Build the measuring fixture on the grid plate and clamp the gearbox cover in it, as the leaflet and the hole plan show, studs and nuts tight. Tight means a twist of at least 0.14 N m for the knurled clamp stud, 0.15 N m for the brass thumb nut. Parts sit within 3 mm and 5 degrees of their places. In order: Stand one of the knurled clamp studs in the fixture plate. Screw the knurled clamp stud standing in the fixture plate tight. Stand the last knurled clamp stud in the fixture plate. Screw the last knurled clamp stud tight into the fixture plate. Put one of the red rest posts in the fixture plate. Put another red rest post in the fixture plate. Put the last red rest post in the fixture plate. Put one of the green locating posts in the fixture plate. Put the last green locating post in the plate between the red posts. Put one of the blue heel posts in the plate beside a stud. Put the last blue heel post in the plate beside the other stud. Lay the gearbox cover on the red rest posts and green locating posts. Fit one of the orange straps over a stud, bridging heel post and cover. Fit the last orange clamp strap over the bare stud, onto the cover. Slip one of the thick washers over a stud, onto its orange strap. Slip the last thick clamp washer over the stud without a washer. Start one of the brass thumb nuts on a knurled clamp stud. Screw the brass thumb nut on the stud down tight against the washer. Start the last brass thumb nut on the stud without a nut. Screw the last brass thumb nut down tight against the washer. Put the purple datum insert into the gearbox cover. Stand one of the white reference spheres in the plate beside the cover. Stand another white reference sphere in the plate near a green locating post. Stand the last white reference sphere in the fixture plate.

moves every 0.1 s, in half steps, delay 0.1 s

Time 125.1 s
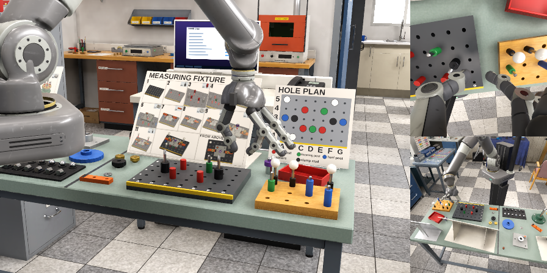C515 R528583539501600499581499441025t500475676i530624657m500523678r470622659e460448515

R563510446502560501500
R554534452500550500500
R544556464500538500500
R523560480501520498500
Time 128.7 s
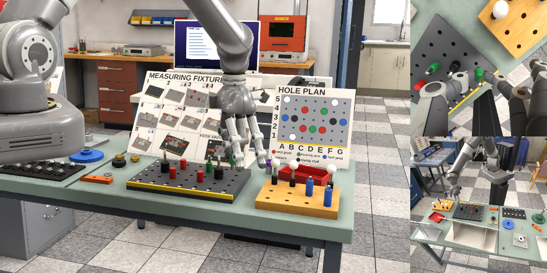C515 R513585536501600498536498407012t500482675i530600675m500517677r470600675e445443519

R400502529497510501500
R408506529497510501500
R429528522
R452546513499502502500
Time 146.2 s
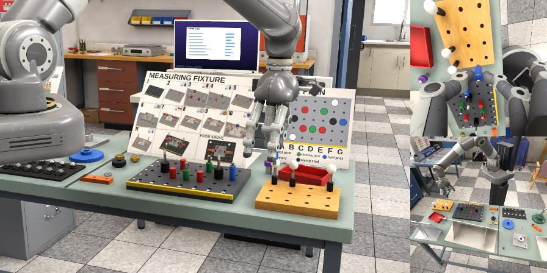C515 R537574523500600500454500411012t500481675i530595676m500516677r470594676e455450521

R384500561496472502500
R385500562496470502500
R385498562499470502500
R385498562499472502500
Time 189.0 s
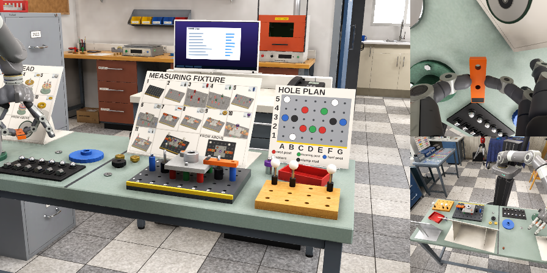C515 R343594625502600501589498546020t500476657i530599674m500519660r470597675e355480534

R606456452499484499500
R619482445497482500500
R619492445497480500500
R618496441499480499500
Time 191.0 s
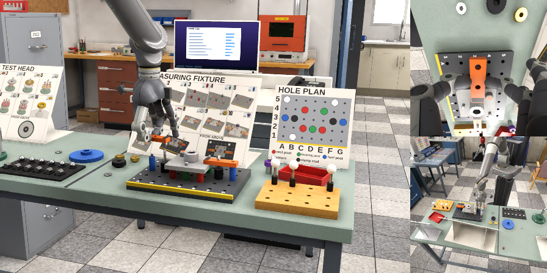C515 R465586563500600501538499593020t500476657i530594676m500519660r470594676e421451503

R514520492
R499514499
hold
hold
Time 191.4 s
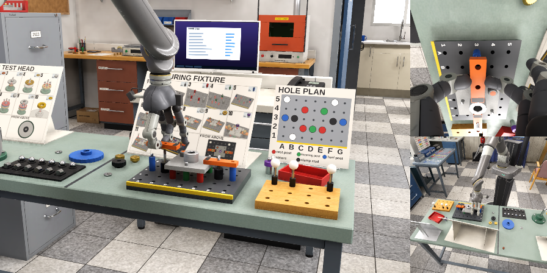C515 R468589561500600501537499593020t500476657i530594676m500519660r470594676e423453504

hold
R499500499500498497500
R499506499500496494500
R497508497500496494500
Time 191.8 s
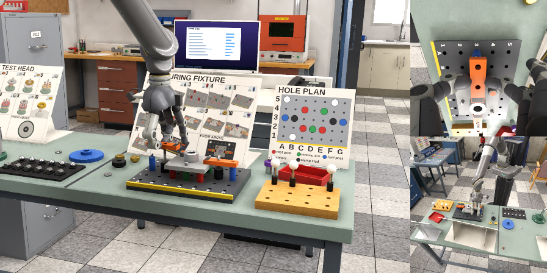C515 R469589561502600501536498593020t500476657i530594676m500519660r470594676e422453504

R499510499
R500510500500498497500
R500512500
R497512500500500500500
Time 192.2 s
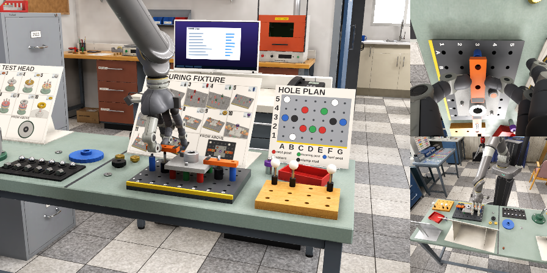C515 R469592561505600501534497594020t500476657i530594676m500519660r470594676e422453505

R499510499
R500510497
R499510499
R500510500
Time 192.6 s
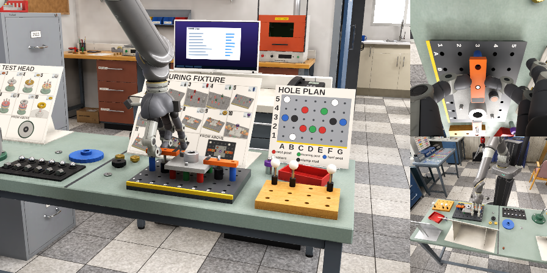C515 R468594561504600501535497594020t500476657i530594676m500519660r470594676e423455506

R500510500
R500510500
R500510500
R500510500
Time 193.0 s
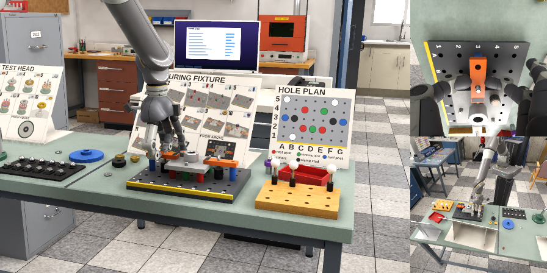C515 R468597561504600501535497594020t500476657i530594676m500519660r470594676e423456507

R499510499
R500500500
R500498500
hold
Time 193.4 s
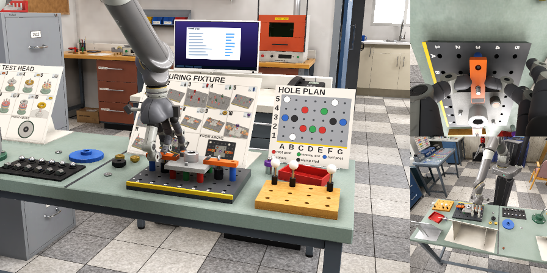C515 R468597561504600501535497594020t500476657i530594676m500520660r470594676e423456507

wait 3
Rt500506498m500488495
Rt500502499m500495498
Rt500499500m500501500
Rt500498500m500502500
Rt500497500m500503500
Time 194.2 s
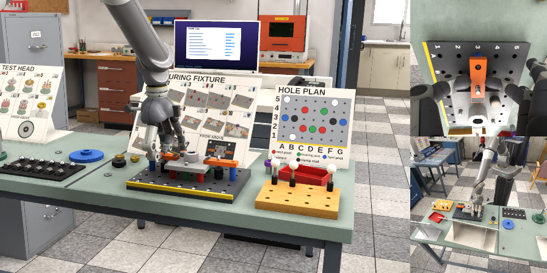C515 R468597561504600501535497594024t500474657i530594676m500522660r470594676e423456507

Rt500496500m500503500
Rt500496500m500503500
R499500499t500498500i500509496m500503500r500509496
Ri500517491r500519490
Ri500517491m500502500r500520489
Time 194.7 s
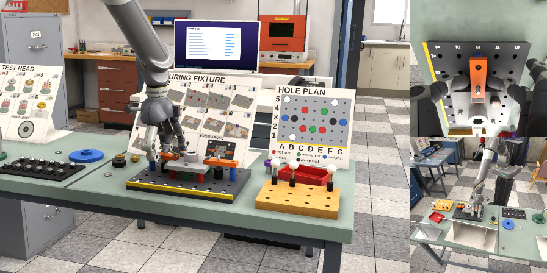C515 R468597561504600501535497594031t500471657i530599674m500525660r470599674e423456507

Ri500516489r500517488
R501490501t500500501i500515489r500513490
R500478500500502500500
R490466501500510500500i500507494r500506495
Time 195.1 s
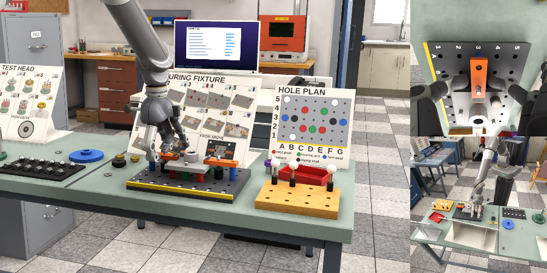C515 R468596561504600501535497594032t500471658i530620661m500527660r470620661e423455506

R477462502500520500500
R470474503500538500500i500502498
R466492505499558501500i500503497r500501499
R463500505499566501500i500503497
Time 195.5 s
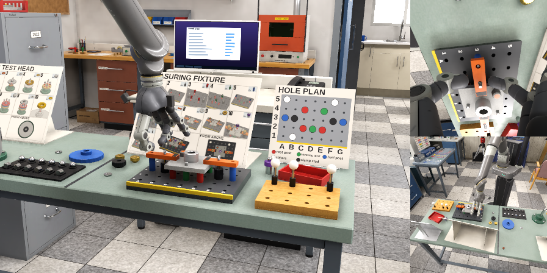C515 R463590561505600501555497583033t500471658i530621660m500527660r470624657e415451507

R463500505501566501500i500505496
R466498505501566501500i500503497
R467500503500566500500
R464500506500568500500i500504496
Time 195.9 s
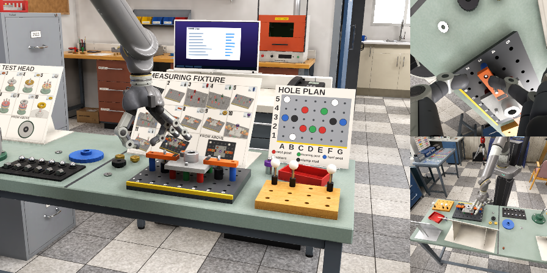C515 R456589562503600499589497545033t500471658i530621660m500527660r470624657e407450511

R464500506500568500500i500503497
R466500505500566500500
R465500503501566501500
R463500505501566501500i500503497
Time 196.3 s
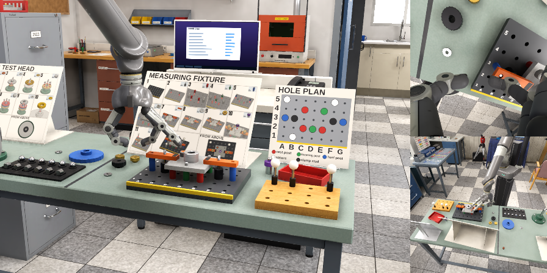C515 R448590564502600498600497494033t500471658i530620661m500527660r470625657e398450514

R463500505500566500500
R464502506500566500500i500503497
R464504506501566499500i500503497
R466508505501566499500i500503497
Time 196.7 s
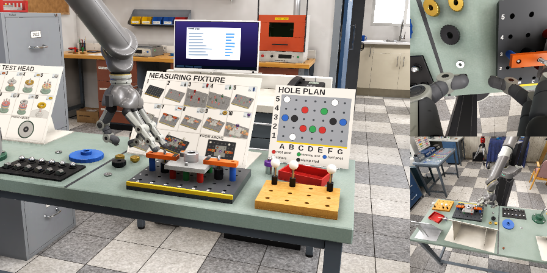C515 R440590565501600498584498445033t500471658i530618663m500527660r470625657e388451517

R469512505500566500500i500503497
R472518505500568500500
R472524505500566500500i500505496
R476538504501554499500i500506495
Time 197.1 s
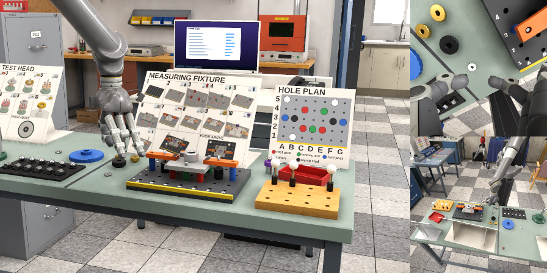C515 R433593566500600498545498411033t500471658i530615665m500527660r470625657e380455521

R480552502501542499500
R489550500500524500500i500505496
R494536500i500505496
R499518499i500505496
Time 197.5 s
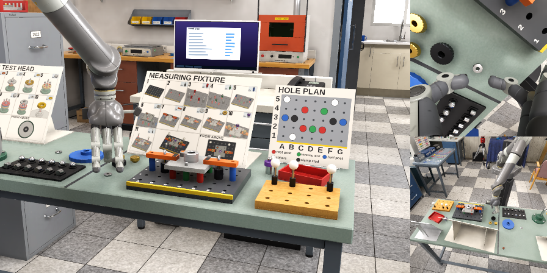C515 R430603566500600498520498402033t500471658i530620661m500527660r470625657e378461526

R499506499i500503497
hold
hold
R499508499
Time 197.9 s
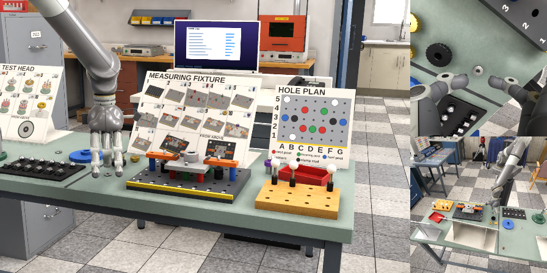C515 R429605566500600498521498402033t500471658i530624658m500527660r470625657e378461527

R499520496
R499530496
R499534496
R500528497
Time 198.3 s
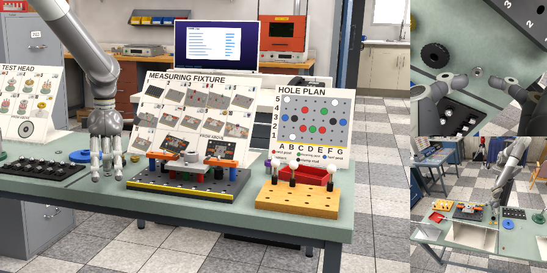C515 R429610565500600498521498402033t500471658i530624657m500527660r470625657e379465529

R500518500
R500508500
hold
hold
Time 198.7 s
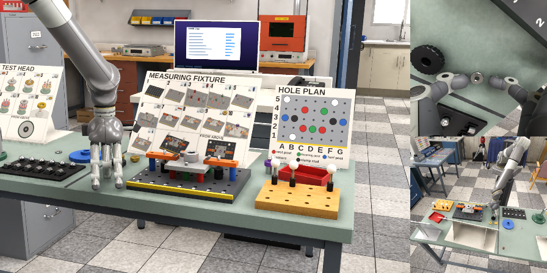C515 R429613565500600498521498402032t500471658i530624657m500527660r470625657e380466530

R500502500
R501502501
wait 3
Rt500505500m500495500
hold
Rm500495500
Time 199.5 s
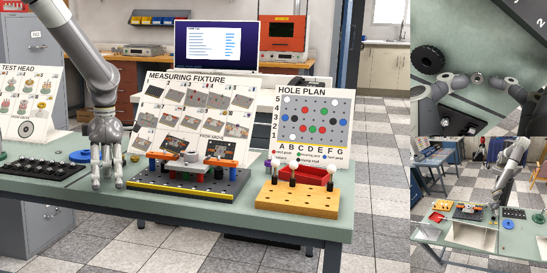C515 R429613566500600498521498402028t500473658i530624657m500525660r470625657e380466530

Rt500503500m500495500
R500502500m500495500
Rt500503500m500495500
Rt500503500m500495500
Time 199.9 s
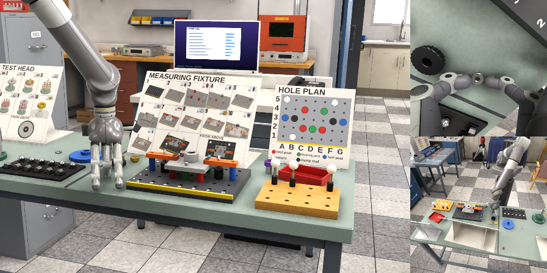C515 R429613566500600498521498402019t500476658i530624657m500519660r470625657e380467530

Rt500499500m500499500
Rt500500499i500498502m500497498r500498502
Rt500502499i500493506m500495497r500493506
hold
Rt500503499i500492506r500492506
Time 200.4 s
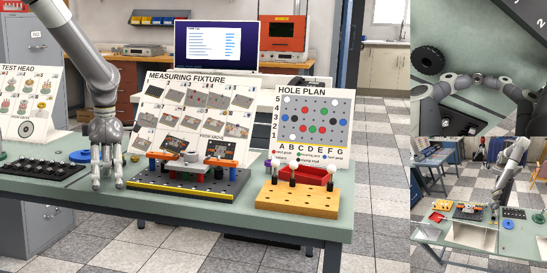C515 R429613566500600498521498402017t500476657i530621660m500517659r470621660e380467530

Ri500492506r500492506
Ri500492506r500492506
R500502500i500492505m500496499r500492505
R500498500i500492505r500492505
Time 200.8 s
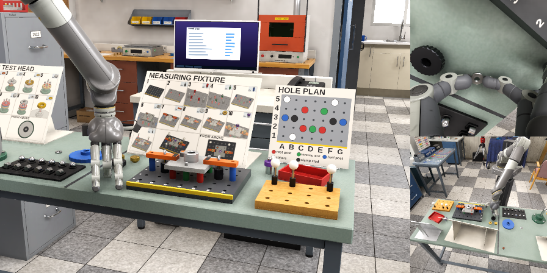C515 R429613565500600497521497402017t500477657i530615665m500517659r470615665e380467530

R499492501t500503499i500492505r500492505
R500488503t500504499i500492505m500495498r500492505
R499484501i500492505r500492505
R500482500i500492504r500492504
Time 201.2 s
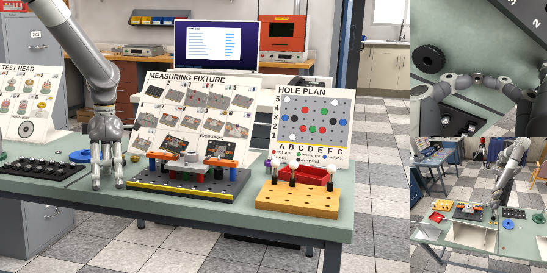C515 R429611565500600498521498402016t500477658i530607670m500517660r470606670e379465529

R500482500
R500478500
R500468500
R506448500
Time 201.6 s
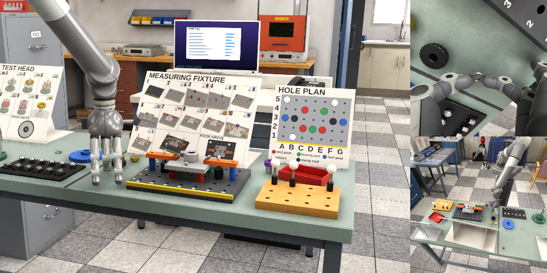C515 R429606565500600498521498402016t500477658i530600673m500517660r470600673e378461526

R516422499500502500500
R541414491500510500500
R577424479500520500500
R607450473499528501500
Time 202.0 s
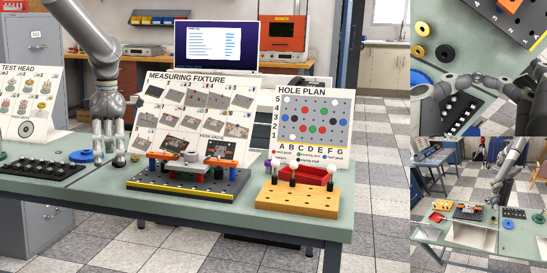C515 R435590564500600499515499401016t500477658i530600673m500517660r470600673e379453520

R621478471499532501500
R628498469500534500500
R629502471500534500500
R631500469500536500500
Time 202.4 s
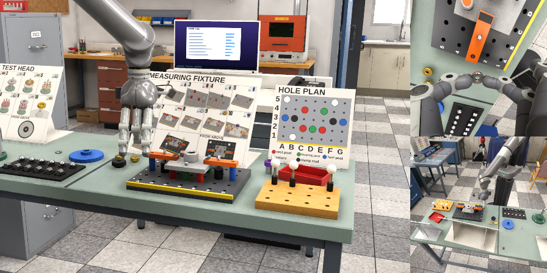C515 R462586558499600498491498400016t500477658i530600673m500517660r470600673e394459523

R631500469501536499500
R628498469500534497500
R628494469500532497500
R615498473501528499500
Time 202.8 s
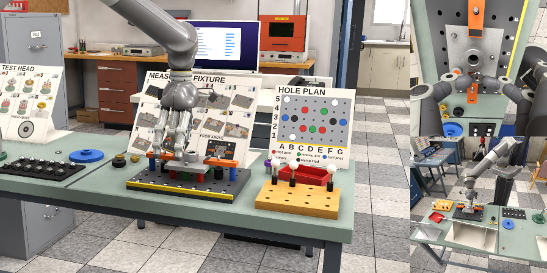C515 R491585551499600498465498406016t500477658i530600673m500517660r470600673e412469524

R595506476501520499500
R564514483501510499500
R530520494501504499500
R507518499
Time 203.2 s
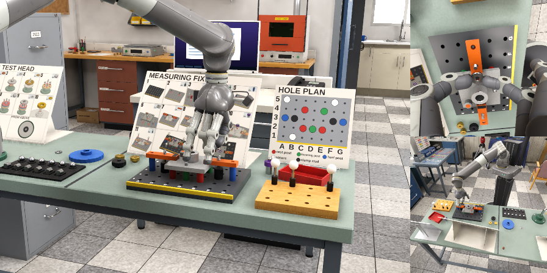C515 R509587546499600498453498412016t500477658i530600673m500517660r470600673e423478523

R500508500
hold
hold
R499504501500500497500
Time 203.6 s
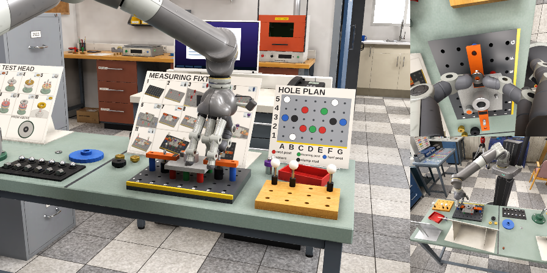C515 R509589546499600499453498412016t500477658i530600673m500517660r470600673e423478523

R499508501500500492500
R500508500500500492500
R501508501500500494500
R501510501
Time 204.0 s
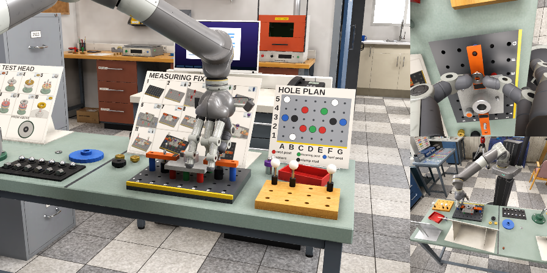C515 R509590547504600499453501412016t500477658i530600673m500517660r470600673e421478524

R501512501
R500512500
R500512500
R500510500
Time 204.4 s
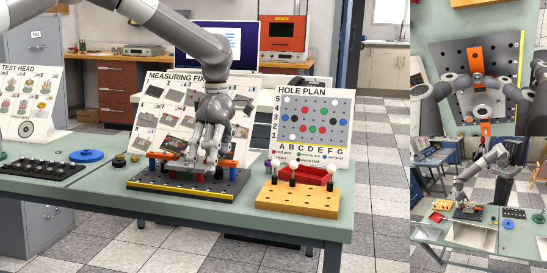C515 R509593547504600499453501412016t500477658i530600673m500517660r470600673e421479525

R500510500
R500510500
R500500500
R500498500
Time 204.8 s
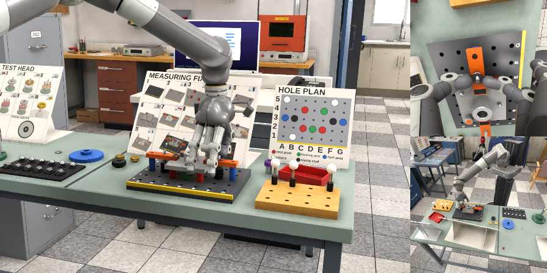C515 R509594547505600499453501412016t500477658i530600673m500517659r470600673e421479525

hold
hold
hold
hold
Rt500502499m500497500
